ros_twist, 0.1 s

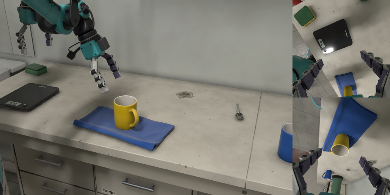R 478 146 159, 34 -25 -91, 59 80 0, 116. L 282 487 208, 0 0 -100, 81 59 0, 116. Camera 189 -809 582, 36 83 -43, 92 -40 -1

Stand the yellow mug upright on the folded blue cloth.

right_twist: {linear: {x: -0.013, y: 0.012, z: 0.070}, angular: {x: 0.00, y: 0.00, z: 0.00}}
right_gripper: {position: 0.116}
left_twist: {linear: {x: 0.000, y: 0.000, z: 0.000}, angular: {x: 0.00, y: 0.00, z: 0.00}}
left_gripper: {position: 0.116}
